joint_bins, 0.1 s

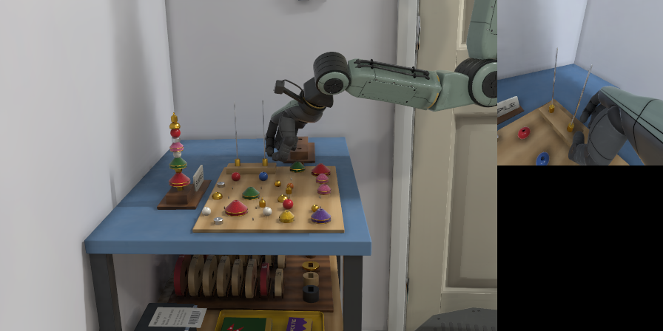R joints -25 1 102 -36 -82 90, 574 104 795, 30 17 -94, 50 -87 0, 10, tips 22 35 129, 24 77 130, 8 52 90, -13 48 80. Torso joints 655. Base. Camera 276 1308 1155, 27 -92 -29, -96 -27 -4

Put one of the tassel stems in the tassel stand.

128 128 128 128 128 128 23 128 128 128 128 128 128 128 128 128 128 128 128 128 128 128 128
